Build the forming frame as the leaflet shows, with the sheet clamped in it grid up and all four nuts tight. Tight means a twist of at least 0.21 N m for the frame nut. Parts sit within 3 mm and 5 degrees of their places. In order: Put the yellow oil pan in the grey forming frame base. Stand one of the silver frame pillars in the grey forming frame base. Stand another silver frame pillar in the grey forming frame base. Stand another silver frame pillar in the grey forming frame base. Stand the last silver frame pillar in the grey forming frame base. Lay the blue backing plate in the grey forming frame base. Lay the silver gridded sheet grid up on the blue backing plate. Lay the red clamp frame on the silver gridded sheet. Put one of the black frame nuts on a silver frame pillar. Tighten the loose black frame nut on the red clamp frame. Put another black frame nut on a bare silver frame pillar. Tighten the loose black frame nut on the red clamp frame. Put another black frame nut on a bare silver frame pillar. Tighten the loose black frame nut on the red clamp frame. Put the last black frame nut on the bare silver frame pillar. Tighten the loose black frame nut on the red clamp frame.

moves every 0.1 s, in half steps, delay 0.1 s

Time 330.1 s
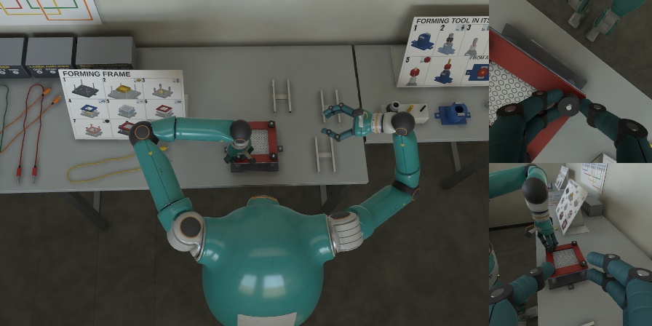C571 R583867412413546520521496598040t500471646i512528646m488528646e655904367 L512921403500600500413500451017t500518646i512483647m488483646e438861396

hold
L501498502500504500500
hold
Lt500488495i500509496m500508497
L501498502500494500500t500496499i500503499m500503499
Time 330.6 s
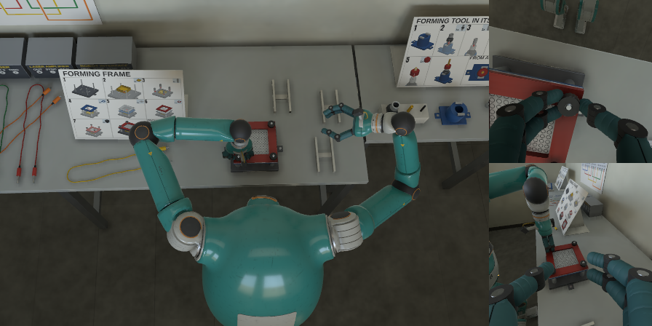C571 R583866412413546521521496598040t500471646i512528646m488528646e655904367 L512921403500600500402500480017t500518646i512483647m488483646e438862396

L500498500500488500500t500501500i500499500m500499500
L500498500500478500500t500502500i500498500m500498500
L500500500500462500500t500503500i500497500m500497500
L500500500500430500500t500503500i500496500m500496500
L502500499500400500500t500505500i500494500m500495500e502488499
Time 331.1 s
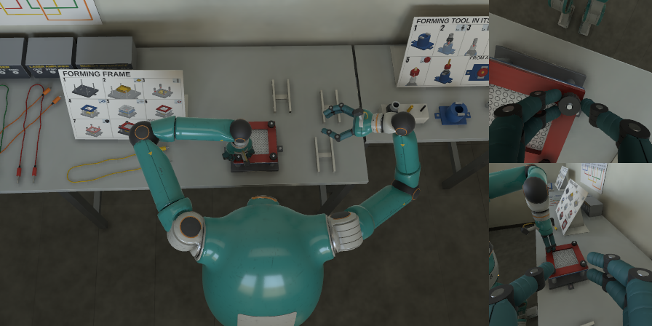C571 R584866412413546521521496598040t500471646i512528646m488528646e655904367 L512921403500600501407500463023t500521646i512480647m488481647e438862396

L502500499501388502500i500496500
L502500499501384502500
L502502499500384500500t500500499
L502500499500384500500e503488500
L502500499500384500500
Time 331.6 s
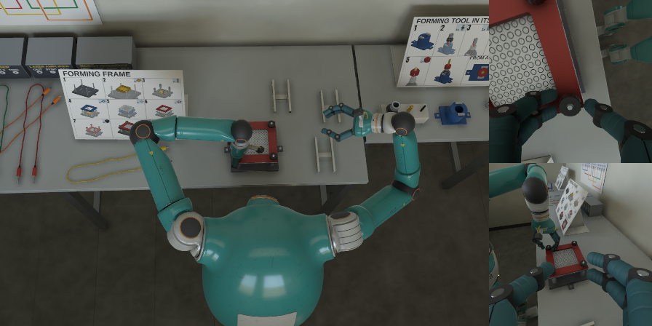C571 R584867412413546520521497598040t500471646i512528646m488528646e655904367 L512921403499600501483501401033t500526646i512476647m488476647e439860396

L503500500500384500500
L503500500500384500500
L501500502500384500500e503486497
L501500502500384500500
L503500503500384500500
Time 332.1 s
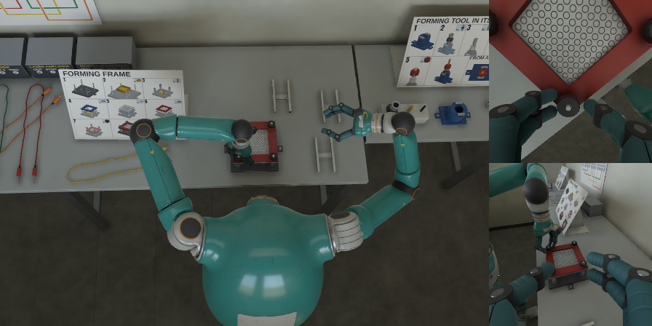C571 R583866412413546521521496598040t500471646i512528646m488528646e655904367 L513921403500600500580500440032t500525645i512475647m488476647e440857396

L500502503498384501500
L500500503498382501500e503484497
L498500501501382502500
L498498501501384502500
L498500501500384500500
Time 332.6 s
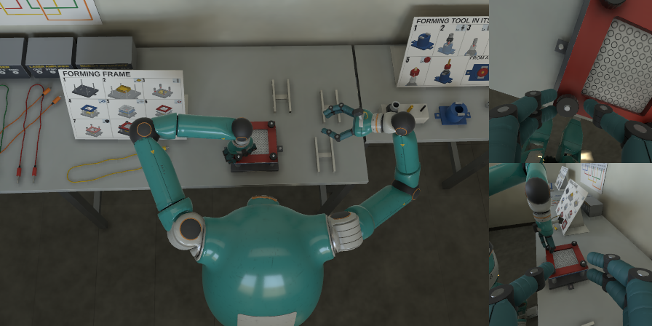C571 R583866412413546521521496598040t500471646i512528646m488528646e655904367 L513921403500600500590500545032t500525645i512475647m488476647e440853395

L498500501500384500500
L497500500500384500500e502484496
L497500500500384503500
L497500500498384501500
L498500501500384500500
